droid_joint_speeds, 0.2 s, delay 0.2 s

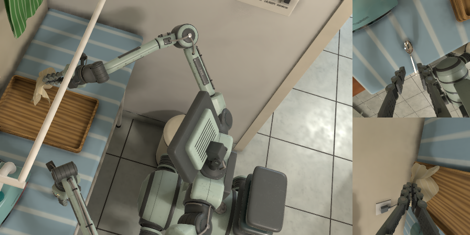R joints -45 145 55 95 -102 51 -21, 736 -160 1023, 80 2 -60, -60 5 -80, 2. L joints 126 47 -109 99 115 -94 30, 525 215 931, 0 0 -100, -32 -95 0, 35. Torso joints 242. Camera 305 618 2393, -4 -49 -87, -96 -23 18

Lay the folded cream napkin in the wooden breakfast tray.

[-0.54, 0.00, 0.72, -0.12, -0.30, 0.35, -0.23, 1.00, 0.00, 0.01, 0.00, 0.01, -0.01, 0.01, 0.00, 0.70, 0.004]
